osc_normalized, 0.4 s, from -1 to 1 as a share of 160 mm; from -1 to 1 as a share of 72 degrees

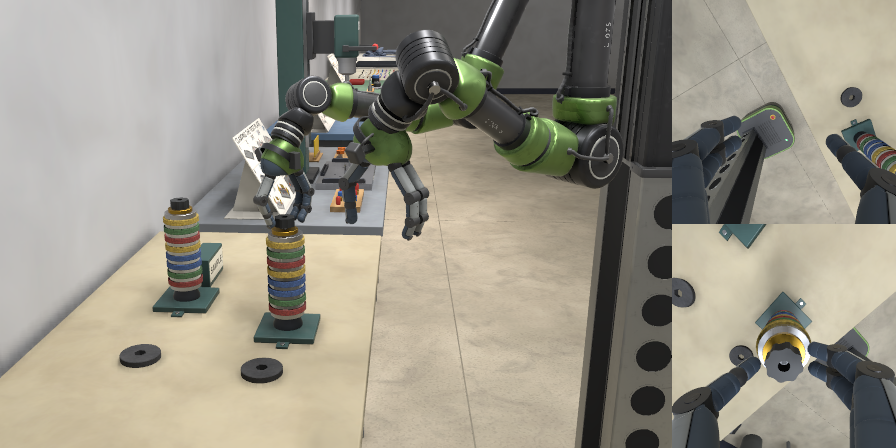R 577 44 243, -1 0 -100, -66 -75 0, 50, tips 0 -34 145, 12 33 146, -12 33 146. L 381 357 332, 0 -1 -100, 84 -55 0, 90, tips 0 54 145, 12 -53 146, -12 -53 147. Base. Camera 355 1358 631, 9 -95 -29, -100 -9 -1

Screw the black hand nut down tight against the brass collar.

[-0.003, -0.001, -0.002, 0.002, -0.003, 0.660, 0.20, 0.000, 0.000, 0.000, 0.000, 0.000, 0.000, 0.000, 0.000, 0.000, 0.000, 0.000, 0.000, 0.000, 0.000, 0.000, -0.42, 0.000, 0.000, 0.000, 0.000, 0.000, 0.000, 0.000, 0.000, 0.000, 0.000, 0.000, 0.000]
